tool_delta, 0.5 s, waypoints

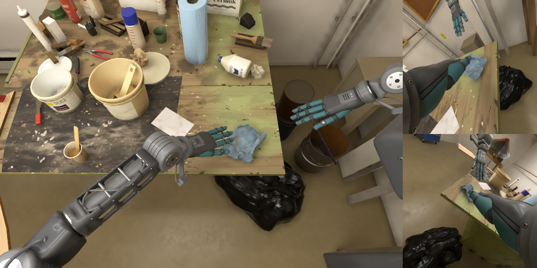R 378 689 390, -4 100 0, -100 -4 -5, 30, tips 56 104 74, 27 143 97, 4 153 102, -18 144 98. L -15 716 293, 0 99 12, -85 7 -52, 30, tips 56 -104 74, 27 -144 97, 5 -153 102, -18 -147 96. Base. Camera 1587, -3 89 46, 100 4 0

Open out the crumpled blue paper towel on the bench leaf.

R503497497506501500499t500500500i500500500m500500500r500500500 L537463523498497465499i500500500m500500500r500500500 B500500500
